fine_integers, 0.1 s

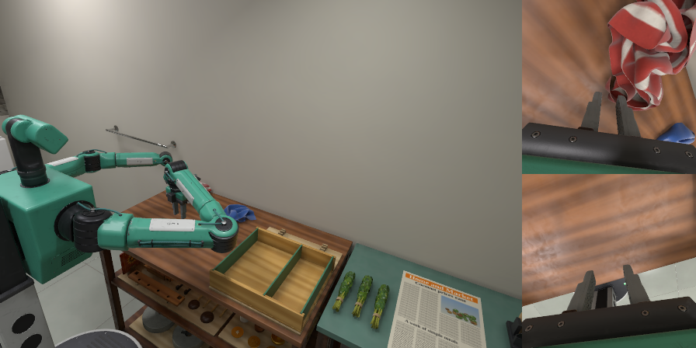R 451 -241 201, 0 0 -100, -15 -99 0, 40. L 797 87 75, 23 -26 -94, 61 -71 34, 21. Base. Camera -362 -1069 912, 80 43 -41, 50 -87 5
45061,-24087,20078,-31292,2404,-35,4044,79658,8695,7513,26318,9802,1788,2114,0,0,0

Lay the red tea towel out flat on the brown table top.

45081,-24098,20063,-31301,2403,-34,4044,79880,8229,5901,26323,9803,1786,2114,2,4,0
